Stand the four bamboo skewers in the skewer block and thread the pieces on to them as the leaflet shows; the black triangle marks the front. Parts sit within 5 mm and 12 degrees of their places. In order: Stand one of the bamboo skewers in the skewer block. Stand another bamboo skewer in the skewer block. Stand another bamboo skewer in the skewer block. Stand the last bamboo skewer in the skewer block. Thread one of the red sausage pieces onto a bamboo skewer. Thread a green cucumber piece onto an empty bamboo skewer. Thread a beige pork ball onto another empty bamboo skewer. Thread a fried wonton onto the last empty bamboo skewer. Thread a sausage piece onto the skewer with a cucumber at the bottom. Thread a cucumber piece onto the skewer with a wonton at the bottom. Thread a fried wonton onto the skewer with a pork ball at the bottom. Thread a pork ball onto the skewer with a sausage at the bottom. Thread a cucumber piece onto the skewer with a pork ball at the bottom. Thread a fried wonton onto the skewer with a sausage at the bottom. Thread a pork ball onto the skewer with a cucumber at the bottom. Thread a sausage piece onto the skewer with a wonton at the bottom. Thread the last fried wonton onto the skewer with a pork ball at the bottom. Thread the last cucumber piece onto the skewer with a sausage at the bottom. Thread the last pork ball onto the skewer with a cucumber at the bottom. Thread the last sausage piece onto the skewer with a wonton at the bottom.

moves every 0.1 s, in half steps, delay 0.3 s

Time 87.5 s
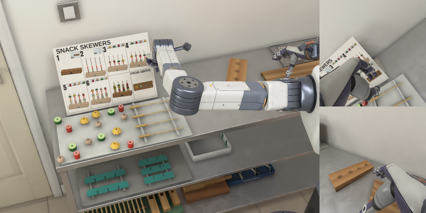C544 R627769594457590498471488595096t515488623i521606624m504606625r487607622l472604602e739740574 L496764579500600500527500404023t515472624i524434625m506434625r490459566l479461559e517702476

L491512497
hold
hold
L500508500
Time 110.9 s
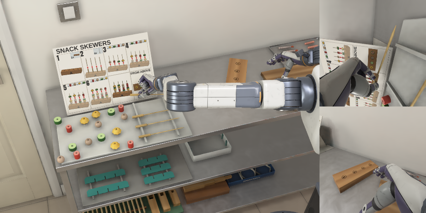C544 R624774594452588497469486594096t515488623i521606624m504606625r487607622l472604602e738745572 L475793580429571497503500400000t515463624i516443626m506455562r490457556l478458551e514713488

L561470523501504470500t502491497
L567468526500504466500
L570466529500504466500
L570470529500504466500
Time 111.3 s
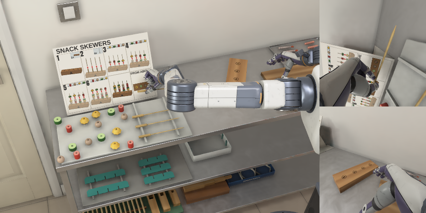C544 R624774594452588497469486594096t515488623i521606624m504606625r487607622l472604602e738745572 L485789584441580499502500400000t515463624i516443626m506455562r490457556l478458551e514711487

L571476530500506466500
L571480533500504466500
L573482534498504467500
L574486536498504467500
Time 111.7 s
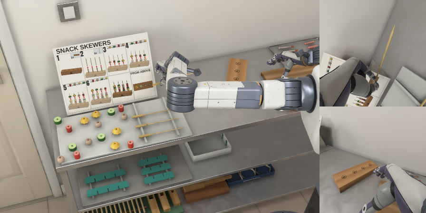C544 R624774594452588497469486594096t515488623i521606624m504606625r487607622l472604602e738745572 L501782590463593501498500400000t516464624i517443626m506455562r490457556l478458551e515710487

L571492536498504470500
L571498536498504470500
L573500537498504470500
L570502540497504472500
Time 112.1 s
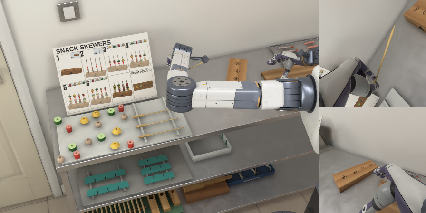C544 R624774594452588497469486594096t515488623i521606624m504606625r487607622l472604602e738745572 L517779597486599501495500400000t516464624i517443626m506455562r490457556l478458551e514714492

L571500542497504472500
L571500542497504472500
L574500544497506472500
L571500547497506475500e513528555
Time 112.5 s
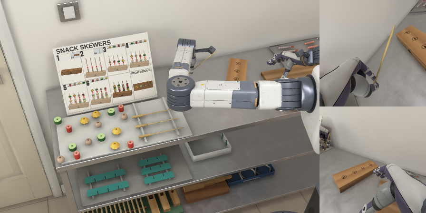C544 R624774594452588497469486594096t515488623i521606624m504606625r487607622l472604602e738745572 L534779606507600499492499400000t516464624i517443626m506455562r490457556l478458551e514721500

L570500549497504475500
L571500550497504475500
L571502550497506475500
L570502549498504476500
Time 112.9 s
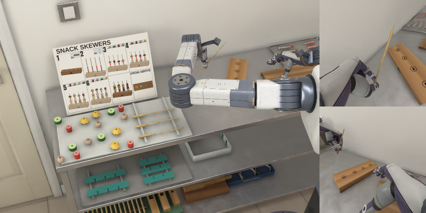C544 R624774594452588497469486594096t515488623i521606624m504606625r487607622l472604602e738745572 L550779616527596496488499401000t516464624i517443626m506455562r490457556l478458551e517728511

L570502549497504475500
L570504549497504475500
L570504549498504476500
L570506549498504476500e540526556
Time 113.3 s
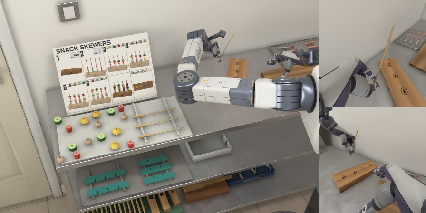C544 R624774594452588497469486594096t515488623i521606624m504606625r487607622l472604602e738745572 L566779626545589492484499401000t516464624i517443626m506455562r490457556l478458551e522735524

L564512543497504477500
L554516536497502480500
L541516526497502486500
L529512519498502490500
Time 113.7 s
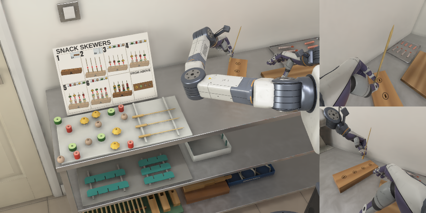C544 R624774594452588497469486594096t515488623i521606624m504606625r487607622l472604602e738745572 L582780637560579488480500402000t516464624i517443626m506455562r490457556l478458551e530742537

L514506511
hold
Lt501492498i501511496
hold
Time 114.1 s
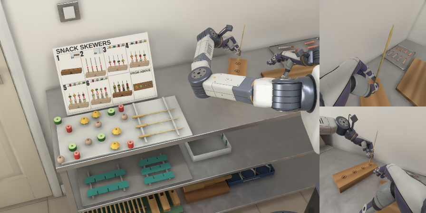C544 R624774594452588497469486594096t515488623i521606624m504606625r487607622l472604602e738745572 L591782642568572485478500402000t516464624i517443626m506455562r490457556l478458551e538747544

hold
L500502500500498500500
L499504499
L499508499501496499500
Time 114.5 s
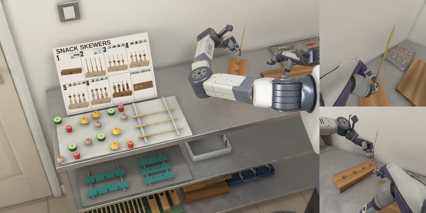C544 R624774594452588497469486594096t515488623i521606624m504606625r487607622l472604602e738745572 L591782642567572485479500402000t515465625i516444626m506455562r490457556l478458551e538747545

L500510500503494497500
L501514499503492497500
L500514497503492497500
L499512499500492497500
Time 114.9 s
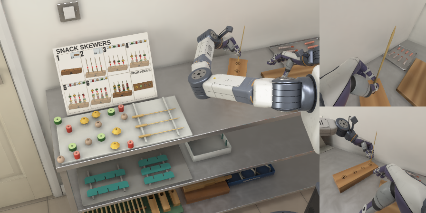C544 R624774594452588497469486594096t515488623i521606624m504606625r487607622l472604602e738745572 L591784642568572488481501402000t515465625i516444625m506455562r490457556l478458551e538748544

L500512500500492497500
L500510500501494499500
L500506500501496499500
L500504500
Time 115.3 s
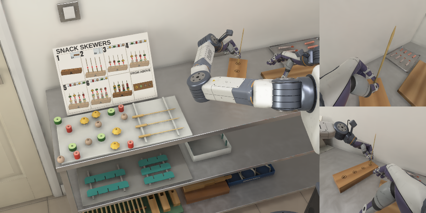C544 R624774594452588497469486594096t515488623i521606624m504606625r487607622l472604602e738745572 L591786642570571492487502401000t515465625i516444625m506455562r490457556l478458551e537750541

hold
hold
hold
L501500501499504501500
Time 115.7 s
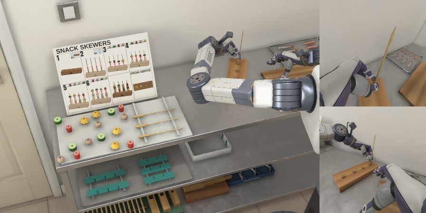C544 R624774594452588497469486594096t515488623i521606624m504606625r487607622l472604602e738745572 L591788642571570495490503401000t515465625i516444625m506455562r490457556l478458551e536751540

L501502504496508501500
L501504504
L501504501
L499504499
L499504499
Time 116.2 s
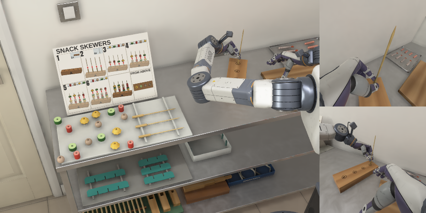C544 R624774594452588497469486594096t515488623i521606624m504606625r487607622l472604602e738745572 L591788642571570492487502401000t515465625i516444625m506455562r490457556l478458551e538751542

hold
hold
hold
L500502500
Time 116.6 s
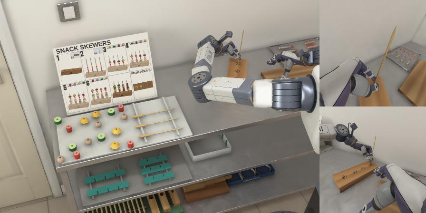C544 R624774594452588497469486594096t515488623i521606624m504606625r487607622l472604602e738745572 L591789642570570491486501401000t515465625i516444625m506455562r490457556l478458551e538751542

L500504500
L500506500
L500508500
L500508500
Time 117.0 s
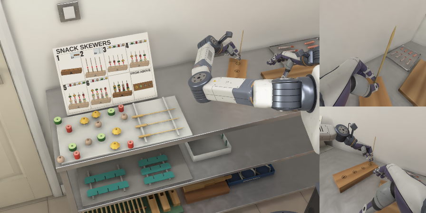C544 R624774594452588497469486594096t515488623i521606624m504606625r487607622l472604602e738745572 L591789642570570491486501401000t515465625i516444625m506455562r490457556l478458551e538751542

L500508500
L500506500
L501506501
hold
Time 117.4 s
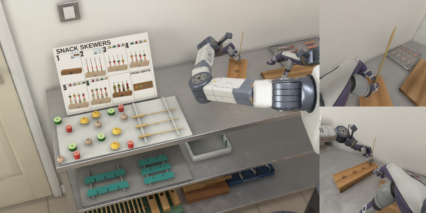C544 R624774594452588497469486594096t515488623i521606624m504606625r487607622l472604602e738745572 L591791642570570491486501401000t515465625i516444625m506455562r490457556l478458551e539752542

hold
L499500499
hold
hold
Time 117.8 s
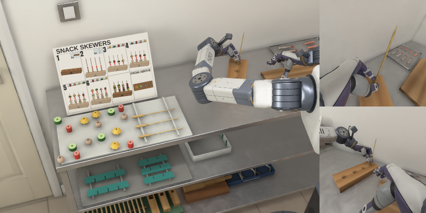C544 R624774594452588497469486594096t515488623i521606624m504606625r487607622l472604602e738745572 L591792643571570491486501401000t516465625i516444625m506455562r490457556l478458551e539752543

L500502500
L500506500
L500510500
L499512499
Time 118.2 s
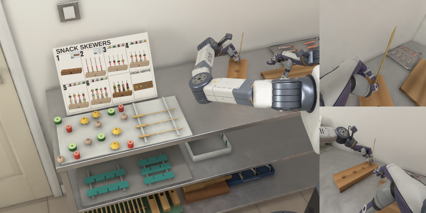C544 R624774594452588497469486594096t515488623i521606624m504606625r487607622l472604602e738745572 L591792642570570491486501401000t516465625i516444625m506455562r490457556l478458551e539752542

L499512499
L499512501
L500510500
L500508500
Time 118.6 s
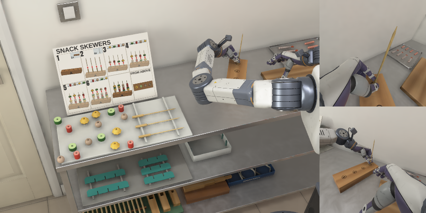C544 R624774594452588497469486594096t515488623i521606624m504606625r487607622l472604602e738745572 L591794642571570491486501401000t515465625i516444625m506455562r490457556l478458551e539753542

hold
hold
hold
L500502500
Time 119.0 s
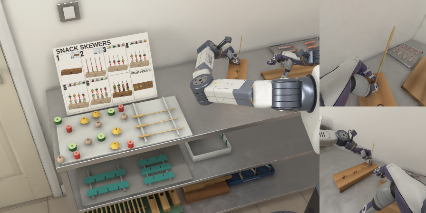C544 R624774594452588497469486594096t515488623i521606624m504606625r487607622l472604602e738745572 L591796642571570491486501401000t516465625i516444625m506455562r490457556l478458551e540754542

L500504500
hold
L500506500
L500508500
hold
Lt499490497i501509497
hold
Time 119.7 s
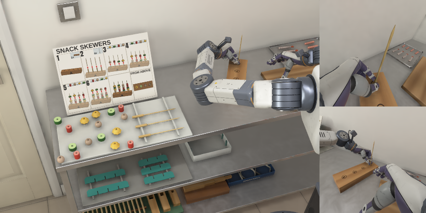C544 R624774594452588497469486594096t515488623i521606624m504606625r487607622l472604602e738745572 L591796642571570491486501401000t516465625i516445625m506455562r490457556l478458551e540755542

hold
L500504500
L500502500
L500500500
L500496500
L500496500
L500496500
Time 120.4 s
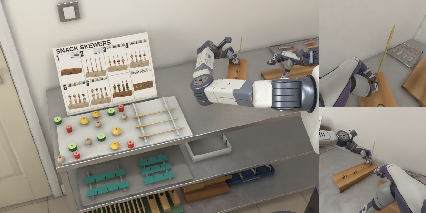C544 R624774594452588497469486594096t515488623i521606624m504606625r487607622l472604602e738745572 L590796642571570491486501401000t516464625i516444626m506455562r490457556l478458551e540755542

L499496501
hold
hold
L500500500
